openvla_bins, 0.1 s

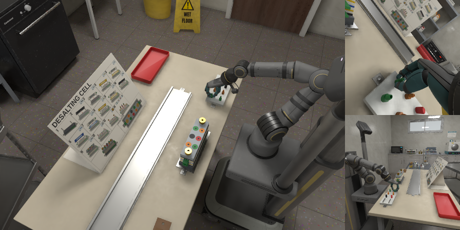R 195 -98 1317, 0 60 80, -97 -20 15, 6, tips 13 30 104, 20 49 105, 5 48 105. Base. Camera 1033, 0 -60 -80

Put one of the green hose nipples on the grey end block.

128 121 118 128 128 128 0 128 128 128 128 128 128 128 128 128 128 128 128
